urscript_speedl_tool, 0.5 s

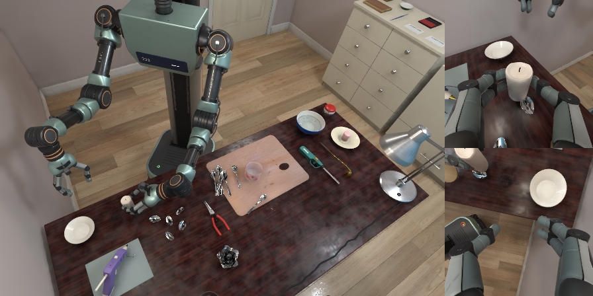R -487 947 509, 25 94 -24, -70 0 -72, 62, tips 0 -40 146, 12 39 146, -12 39 146. L -300 999 467, -88 47 -9, -3 13 99, 34, tips 0 26 145, 12 -25 146, -12 -25 146. Camera 1830, 5 80 60, 100 -7 0

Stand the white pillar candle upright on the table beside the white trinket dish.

speedl(in_tool([-0.001, 0.000, 0.000, 0.00, 0.00, 0.00]), a=5) # right
rq_move(129) # right
set_thumb([0.000, 0.000, 0.000]) # right
set_index([0.000, 0.000, 0.000]) # right
set_middle([0.000, 0.000, 0.000]) # right
speedl(in_tool([0.018, 0.007, 0.154, 0.14, 0.15, -0.33]), a=5) # left
rq_move(217) # left
set_thumb([0.000, 0.000, 0.000]) # left
set_index([0.000, 0.000, 0.000]) # left
set_middle([0.000, 0.000, 0.000]) # left
